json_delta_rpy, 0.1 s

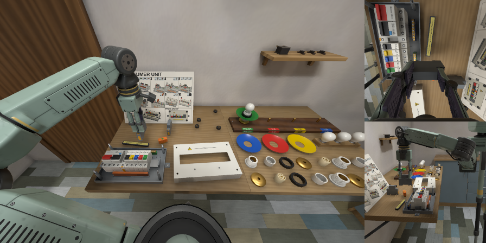R 611 178 168, 1 1 -100, 100 -2 1, 44. Base. Head 0 42. Camera 240 0 516, 74 0 -67, 0 -100 0

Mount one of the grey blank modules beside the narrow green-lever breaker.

{"arm": {"position": {"x": -16.5, "y": -9.3, "z": -0.2}, "grip": 0.29}}
